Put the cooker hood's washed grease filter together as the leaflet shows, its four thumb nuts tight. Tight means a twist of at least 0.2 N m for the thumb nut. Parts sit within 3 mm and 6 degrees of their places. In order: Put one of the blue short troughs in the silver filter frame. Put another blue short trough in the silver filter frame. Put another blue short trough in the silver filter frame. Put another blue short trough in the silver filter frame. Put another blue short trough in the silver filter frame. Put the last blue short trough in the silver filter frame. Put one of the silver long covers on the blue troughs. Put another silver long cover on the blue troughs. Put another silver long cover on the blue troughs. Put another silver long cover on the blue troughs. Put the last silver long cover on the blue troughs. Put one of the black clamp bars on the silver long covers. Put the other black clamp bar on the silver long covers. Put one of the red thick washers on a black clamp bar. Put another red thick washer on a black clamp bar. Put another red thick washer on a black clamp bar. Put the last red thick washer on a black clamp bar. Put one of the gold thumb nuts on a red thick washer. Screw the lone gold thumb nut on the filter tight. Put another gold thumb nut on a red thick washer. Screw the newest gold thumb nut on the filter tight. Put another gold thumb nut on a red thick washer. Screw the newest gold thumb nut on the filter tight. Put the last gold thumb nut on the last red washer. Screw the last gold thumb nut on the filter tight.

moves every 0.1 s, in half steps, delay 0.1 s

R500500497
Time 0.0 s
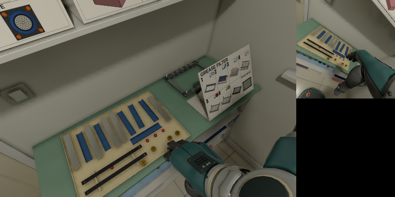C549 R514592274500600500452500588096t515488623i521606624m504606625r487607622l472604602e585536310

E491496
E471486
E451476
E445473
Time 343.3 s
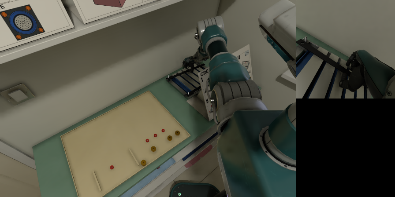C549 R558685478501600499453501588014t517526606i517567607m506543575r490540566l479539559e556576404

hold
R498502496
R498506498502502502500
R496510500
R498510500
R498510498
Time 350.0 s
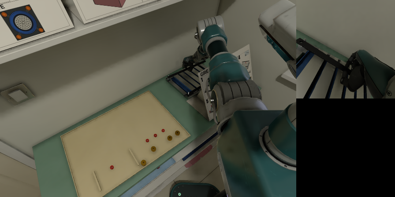C549 R557684478500600500454500589005t517533606i518560608m506545563r490542556l478542551e556575404

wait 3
R500494496
R500492496
R500488496498500500500
R500488496498500502500
R498488500500498502500
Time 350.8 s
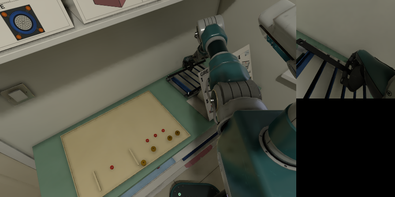C549 R557683478500600499454500589005t517533606i518560608m506545563r490542556l478542551e556574404

R496492504500496500500
R492494512500492500500
R488498516500490500500
R488498518500488500500
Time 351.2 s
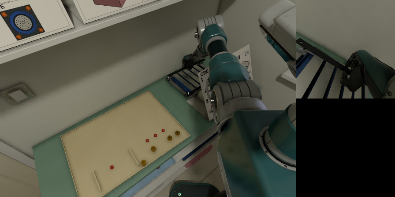C549 R556682480499600499451500587005t517533606i518560608m506545563r490542556l478542551e556575404

R488496516500488500500
R490498510500490500500
R494498506
R498498500502498500500
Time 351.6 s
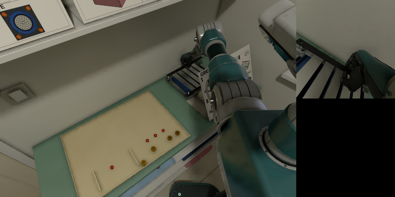C549 R554682484499600499444501583005t517533606i518560608m506545563r490542556l478542551e556581404

hold
R500498496
hold
hold
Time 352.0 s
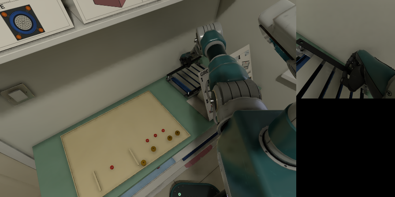C549 R553682485499600499443500582005t517533606i518560608m506545563r490542556l478542551e557582404

hold
R500500494
R500502494498498502500
R498504496
R500506496
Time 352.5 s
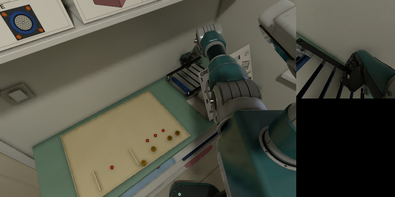C549 R553682485499600499443500582005t517533606i518560608m506545563r490542556l478542551e557583404

R500506494
R500504494500500502500
R500502496
R502502496
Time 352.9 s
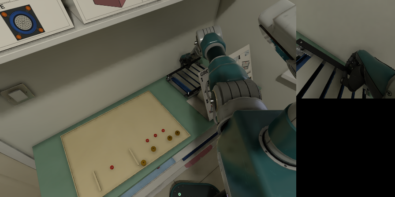C549 R553684485498600498442500582005t517533606i518560608m506545563r490542556l478542551e557585404

hold
R500498494
hold
hold
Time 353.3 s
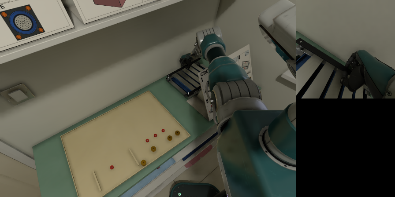C549 R553685485498600498442500582005t517533606i518560608m506545563r490542556l478542551e557586404

hold
hold
R500500494498500502500
R500502494
